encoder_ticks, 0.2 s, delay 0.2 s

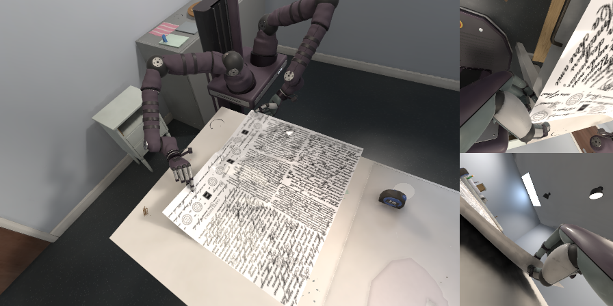R joints -37 -57 -108 90 67 47 -162, 219 -798 945, 66 -54 -52, 62 -1 79, 0, tips 15 35 139, 15 44 142, 7 37 66, -9 36 57, -23 35 52. L joints -13 61 35 117 21 18 74, 238 -278 894, -57 -82 0, 0 0 100, 24, tips 15 -14 140, 15 -71 141, 6 -35 80, -9 -32 70, -22 -32 63. Torso joints 530. Camera 664 -994 1754, -40 42 -81, 83 54 -13
1624,1397,819,3077,2812,2581,206,0,15,35,139,15,44,142,7,37,66,-9,36,57,-23,35,52,1896,2743,2445,3379,2292,2255,2892,24,15,-14,140,15,-71,141,6,-35,80,-9,-32,70,-22,-32,63,530

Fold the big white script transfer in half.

1624,1397,819,3077,2812,2581,206,0,17,52,134,19,26,133,7,37,66,-9,35,58,-23,35,52,1896,2743,2445,3379,2292,2255,2892,13,15,-22,140,15,-62,141,6,-35,80,-9,-32,70,-23,-32,63,530
